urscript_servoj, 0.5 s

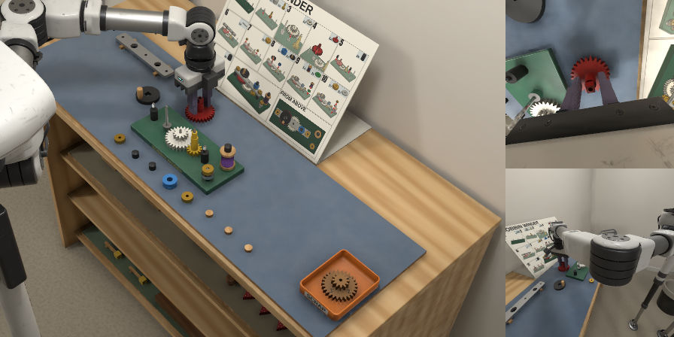R joints -56 95 93 101 86 86 48, 748 49 38, 0 0 -100, 100 -6 0, 30. Torso joints 595. Base. Camera -184 -929 1235, 53 45 -72, 69 -72 5
servoj([-0.9785, 1.6496, 1.6226, 1.7662, 1.5007, 1.5072, 0.8446])
rq_move(185)
set_torso([0.595])
set_base([0.000, 0.000, 0.0000])

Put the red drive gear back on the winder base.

servoj([-0.9777, 1.6458, 1.6275, 1.7614, 1.5055, 1.5031, 0.8488])
rq_move(195)
